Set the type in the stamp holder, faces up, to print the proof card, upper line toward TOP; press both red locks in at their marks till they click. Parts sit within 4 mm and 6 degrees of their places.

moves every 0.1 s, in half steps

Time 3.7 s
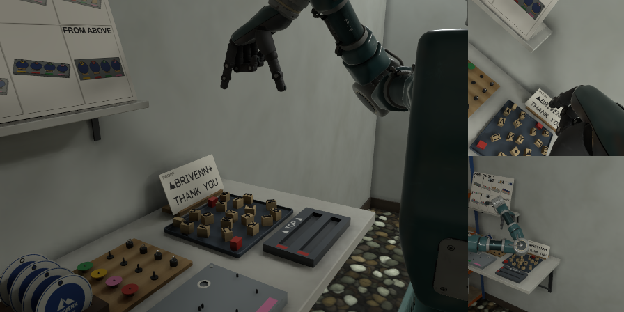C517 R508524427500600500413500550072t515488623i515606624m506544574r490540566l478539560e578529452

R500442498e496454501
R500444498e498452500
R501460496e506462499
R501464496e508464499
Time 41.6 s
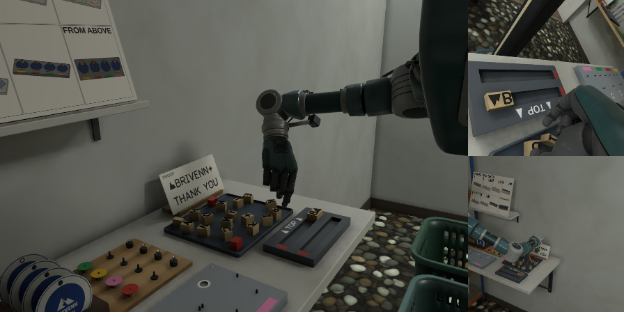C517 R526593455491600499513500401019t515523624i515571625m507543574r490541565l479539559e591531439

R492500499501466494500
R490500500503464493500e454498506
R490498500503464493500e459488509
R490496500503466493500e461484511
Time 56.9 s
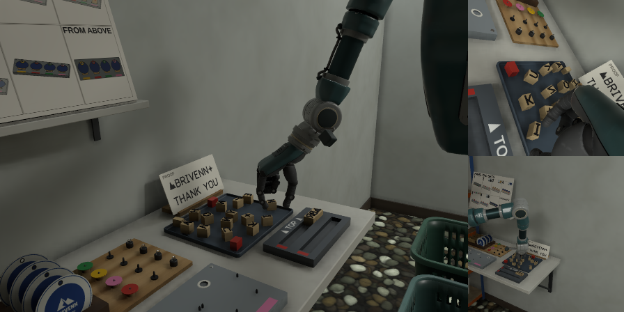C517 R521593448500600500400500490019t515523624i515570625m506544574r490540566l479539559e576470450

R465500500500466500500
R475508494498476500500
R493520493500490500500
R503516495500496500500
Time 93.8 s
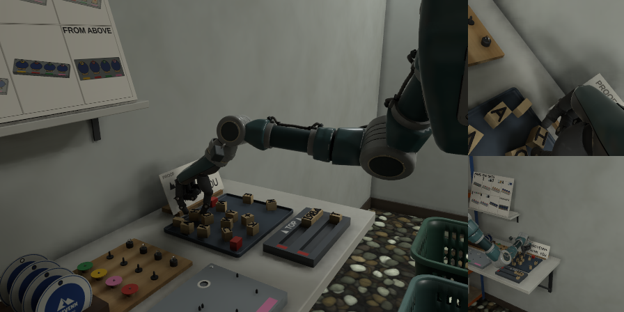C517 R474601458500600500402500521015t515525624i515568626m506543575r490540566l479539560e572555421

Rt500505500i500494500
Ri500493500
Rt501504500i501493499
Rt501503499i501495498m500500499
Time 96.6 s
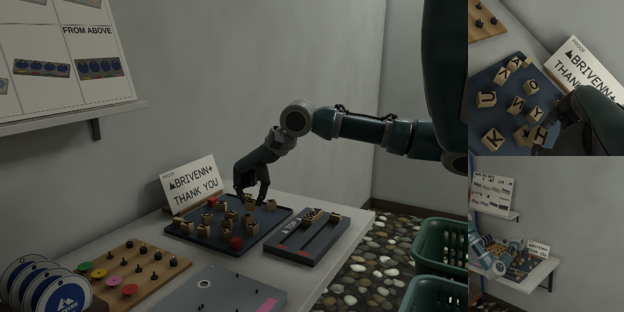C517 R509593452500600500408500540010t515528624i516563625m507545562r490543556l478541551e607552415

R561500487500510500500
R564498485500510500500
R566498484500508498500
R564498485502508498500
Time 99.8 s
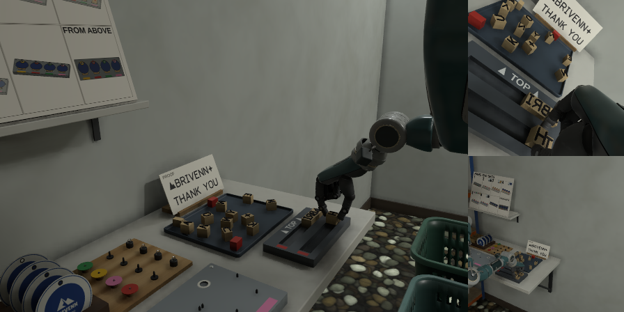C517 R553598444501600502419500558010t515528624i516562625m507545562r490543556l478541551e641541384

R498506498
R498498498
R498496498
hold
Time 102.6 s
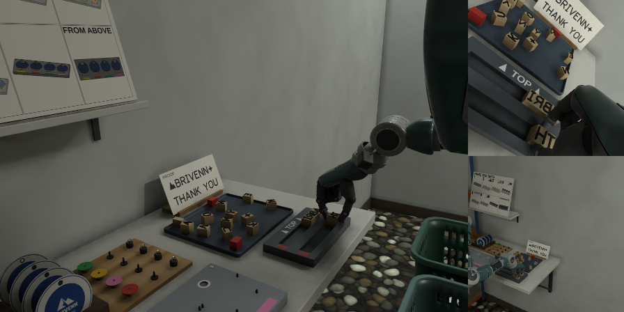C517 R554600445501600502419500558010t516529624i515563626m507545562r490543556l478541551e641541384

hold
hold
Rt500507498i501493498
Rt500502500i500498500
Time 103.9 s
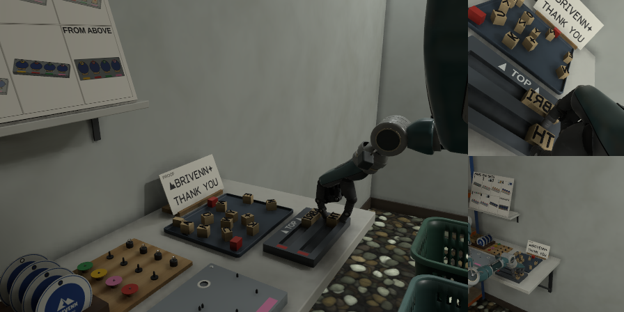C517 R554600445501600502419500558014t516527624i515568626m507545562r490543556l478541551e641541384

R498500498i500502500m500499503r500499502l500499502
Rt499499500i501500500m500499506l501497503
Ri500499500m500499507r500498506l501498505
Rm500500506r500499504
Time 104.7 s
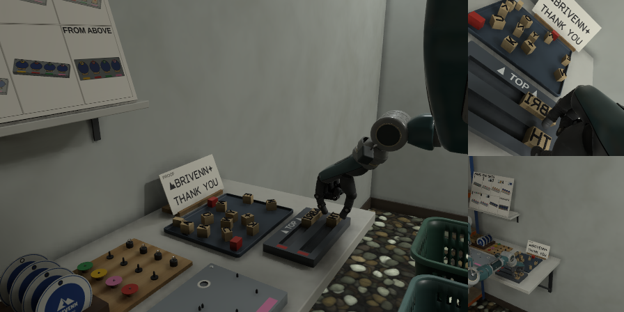C517 R554597444501600502419500558015t515526624i515568625m506543572r490541563l478539558e641540385

R484478499500496498500m500500502r500500502
R465488496500494500500m500500502r500500502l500500501
R448496493500494500500l500501501
R437498491500492500500r500499501
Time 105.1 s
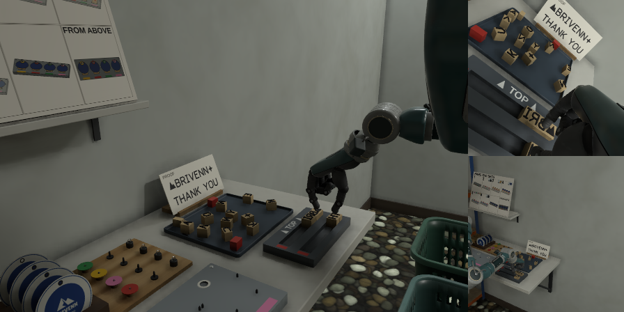C517 R547594444501600501417500556014t515526624i515568625m506543574r490541565l479539559e638542389

R436498493500490500500
R438498494498492500500
R440498494500492500500
R440498492500492500500
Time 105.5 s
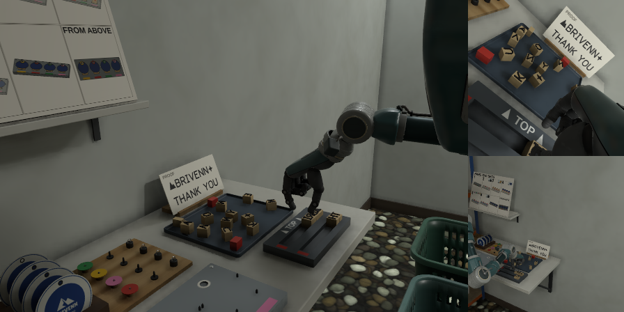C517 R534594443501600501413501550014t515526624i515568625m506543574r490540566l479539560e630546398

R437500491500490500500
R436498493500490502500t500499500
R436498495500492502500
R438498494498492500500
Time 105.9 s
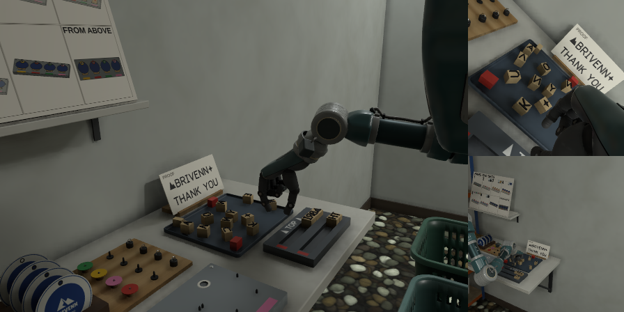C517 R520593442501600501410500544015t515525624i515568625m506543574r490540566l479539560e620551405

R438498494498492500500
R436498493500492502500
R435500489500490502500
R439500486500490500500
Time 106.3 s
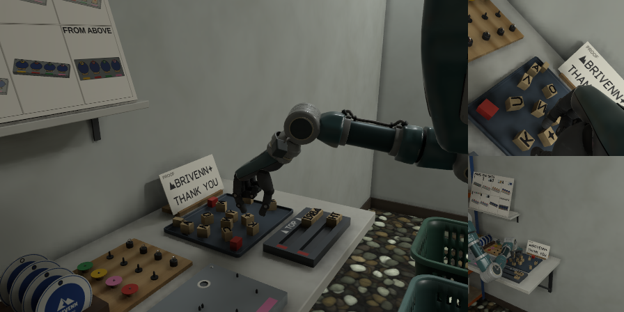C517 R506594440501600500407500538015t515525624i515568625m506543574r490540566l479539560e607555410

R439498488500492500500
R437498491500492502500
R435498491500492502500
R437498489500492500500
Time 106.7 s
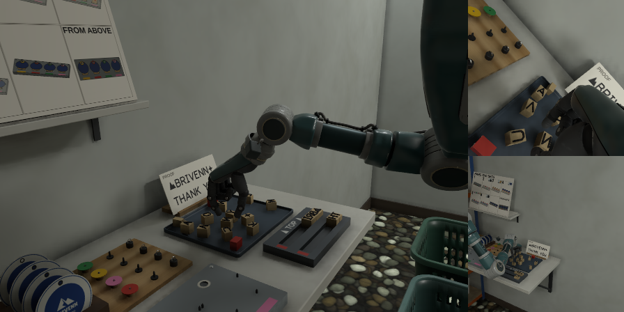C517 R493594439501600500405500532015t515525624i515568625m506543574r490540566l479539560e595558413

R441498488500492500500
R443500490500492502500
R458508493500494502500
R481518495
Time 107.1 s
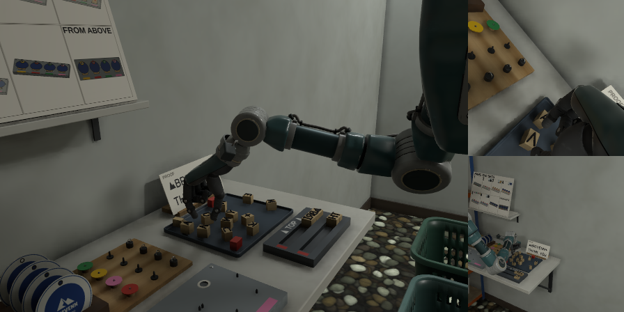C517 R481594437501600500404500527015t515525624i515568625m506543574r490540566l479539560e583559414

R497516496
R501508496
hold
hold
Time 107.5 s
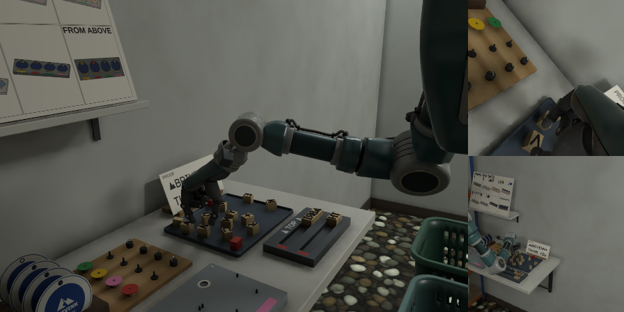C517 R480597437500600500404500527015t515525624i515568625m506543574r490540566l479539560e583560413

hold
R502498498
hold
R504496497
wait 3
R500500498
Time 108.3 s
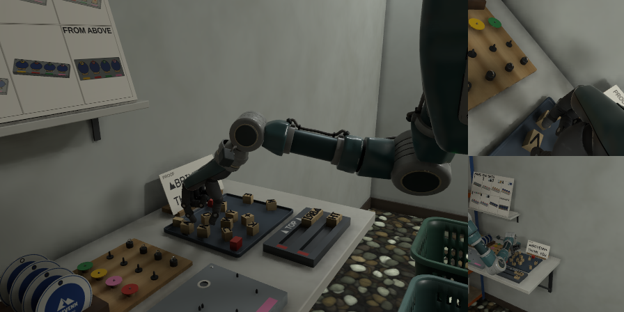C517 R481597437500600500404500527015t515525624i515568625m506543574r490540566l479539560e583560413

R502504498
R502508498
R504510497
R502508498
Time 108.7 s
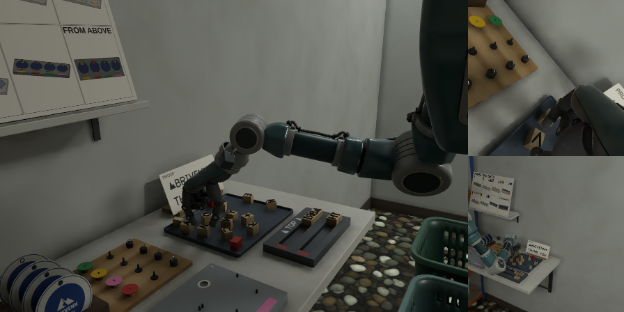C517 R481598437500600500404500527015t515525624i515568625m506543574r490540566l479539560e584560413

R502506498
R502506498
R502508500
R500508500
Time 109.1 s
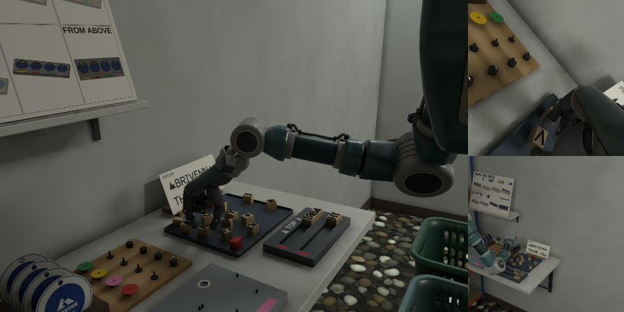C517 R481600437500600500404500527015t515525624i515568625m506543574r490540566l479539560e584560412

R502506498
R502502498
hold
hold
Rt500504500i500496500
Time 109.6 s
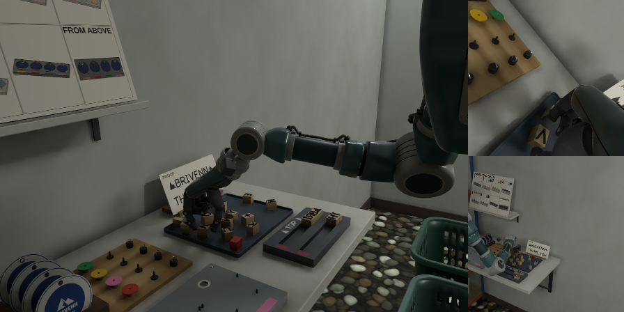C517 R481601437500600500404500527015t515525624i515568625m506543574r490540566l479539560e584560412

Ri500495500
Rt500504500i500495500
Rt500501500
Rt501503499i501496499l500500499
Rt501508498i502492497m500500498r500501498l500500497
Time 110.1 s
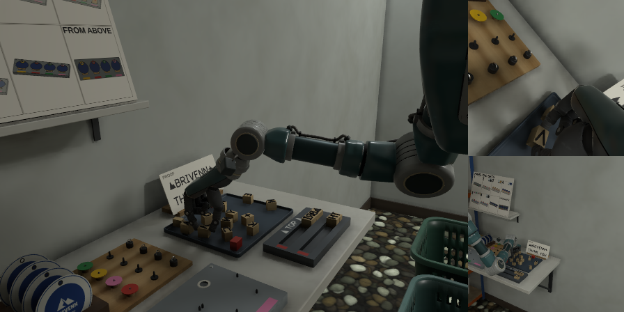C517 R481601437500600500404500527011t515528624i515565626m506543574r490540566l479539560e584560412

Rt501510498i502490497m500500497r500500497
Rm500500497r500500497l501500497
Rm500500497r500500497
Rm500500497r500500497l501501498
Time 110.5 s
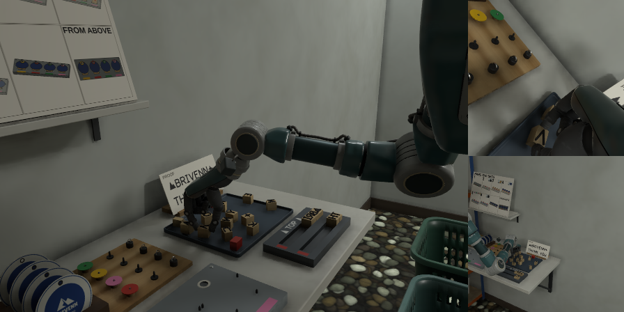C517 R481601437500600500404500527009t515529624i516563625m506543571r490540563l479539556e584560412

Rm500500497r500500497l500501498
R500494498
R501484496m500500497r500501497l500500498
R501476494
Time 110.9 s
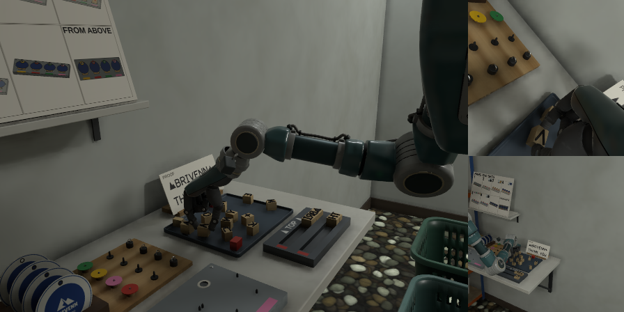C517 R481600437500600500404500527009t515529624i516563625m506543567r490540559l479540553e584560413

R501472494m500500497r500501498l500501498
R501472496500498500500
R506474499500492500500
R510478498500486500500i500491498m500501499r500501499l500501499
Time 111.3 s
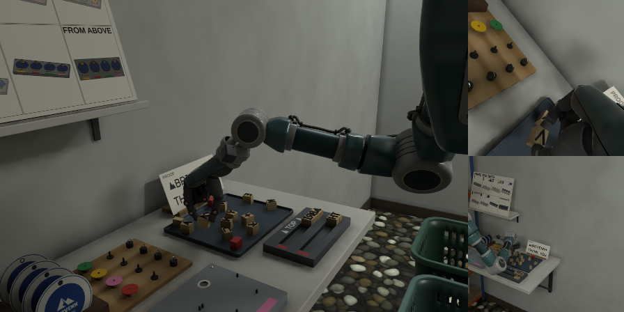C517 R481595437500600500403500525009t515529624i516563625m506543564r490541557l478541552e585559415

R518488499500476500500
R522496500498468500500
R527500501498466500500m500501499r499501499e522478523
R526500499500464500500
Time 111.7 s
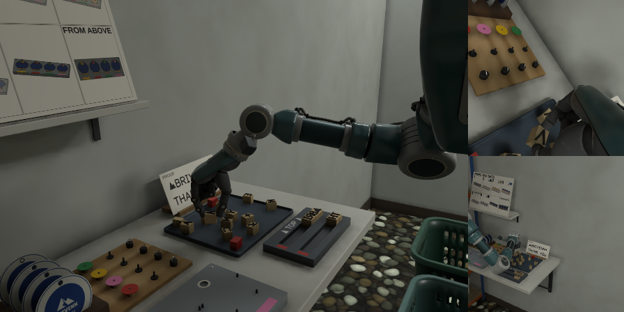C517 R485593437500600500400500506010t515529624i515564626m506544563r490542556l478542551e589554420

R524500498500464500500
R524498498500466500500
R522498498500466500500
R524498498500464500500
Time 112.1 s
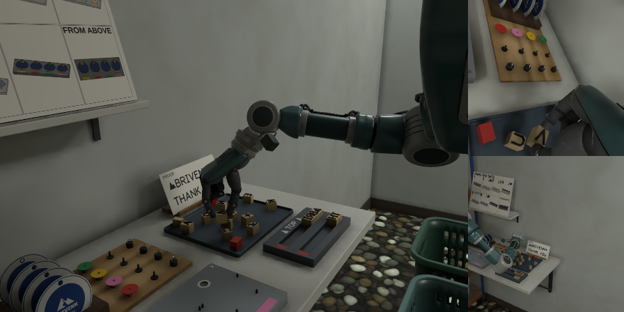C517 R491593437500600500403500477010t515529624i515564626m506545562r489543556l478542551e592549424

R522498498500464500500
R524500500500464500500
R524500500500464500500
R526500499500466500500
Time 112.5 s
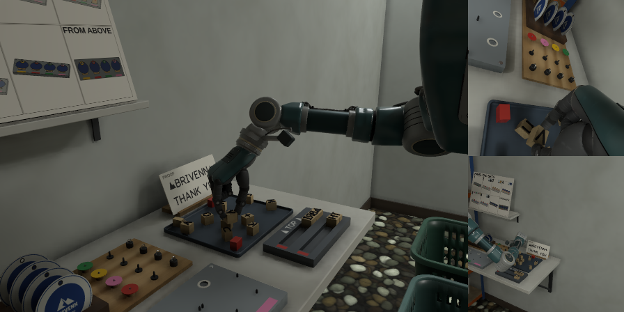C517 R496593438500600500413500451010t515529624i515564626m506545562r489543556l478542551e593546427

R524500498500466500500
R524498498500464500500
R524498498500464500500
R524498498500466500500
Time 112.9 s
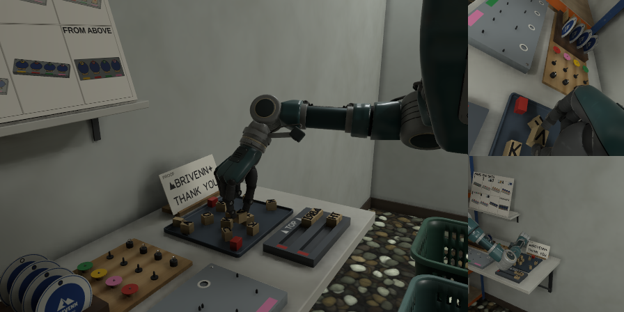C517 R501593438499600500428500430010t515529624i515564626m506545562r489543556l478542551e593543430

R524498498500466500500
R524496498500464500500
R524498496500464498500
R524498496500466498500
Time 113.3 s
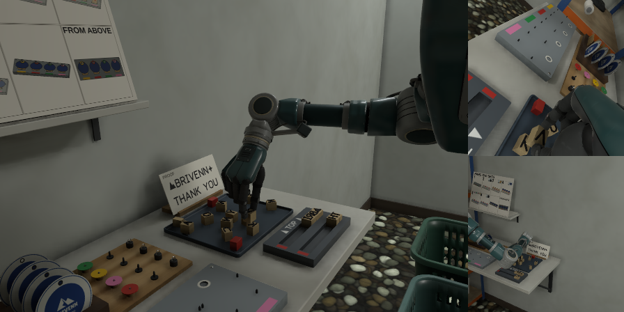C517 R506593438499600500449500414010t515529624i515564626m506545562r489543556l478542551e591541432

R524498498500466500500
R526498499500464500500
R526498499502464500500
R526498498502466500500
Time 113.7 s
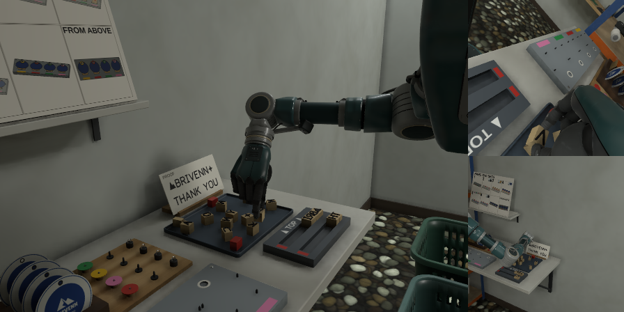C517 R512593438499600500474500403010t515529624i515564626m506545562r489543556l478542551e590540433

R526498498500466500500
R526498498500464500500
R526500498500464500500
R526498498500466500500
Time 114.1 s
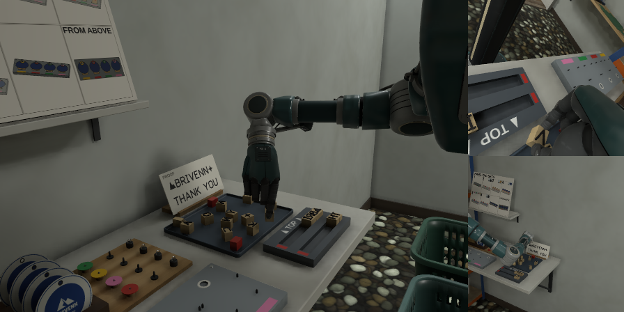C517 R517592438498600500500500400010t515529624i515564626m506545562r489543556l478542551e589538435

R526500498500466500500
R524500498500464500500
R524500498500464500500e496482513
R522498500502466500500e499472518
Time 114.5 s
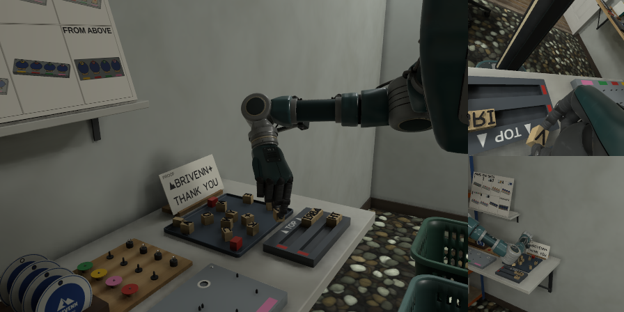C517 R522593438498600500526500404010t515529624i515564626m506545562r489543556l478542551e589536437

R524500500502466500500e499470520
R524500498500464500500e499472518
R526500498500464500500e501472516
R526498498500466500500e502474512
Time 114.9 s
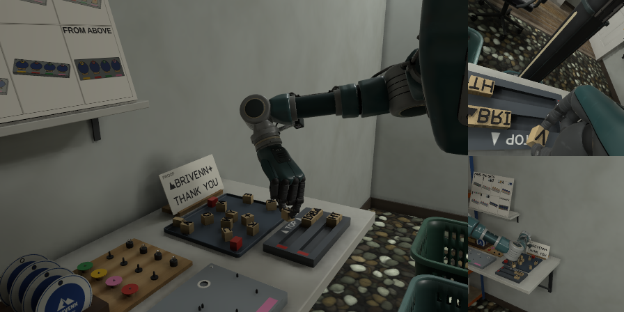C517 R528593438498600500551501414010t515529624i515564626m506545562r489543556l478542551e589529441

R526498498500466500500e503484508
R526498498500466500500e503488506
R524498500500464500500e504482510
R522500500500466500500e502478510
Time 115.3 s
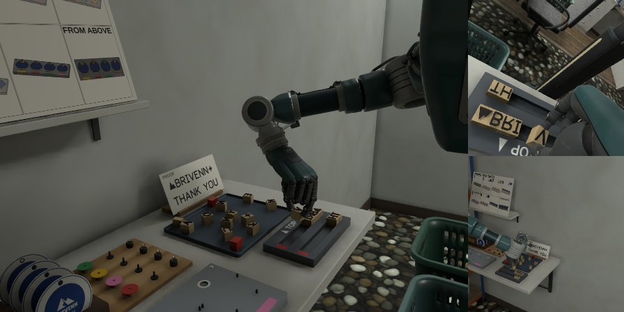C517 R533593438498600499572501430010t515529624i515564626m506545562r489543556l478542551e590525442

R518508499500474500500
R514514498500482500500
R508520497
R502520498
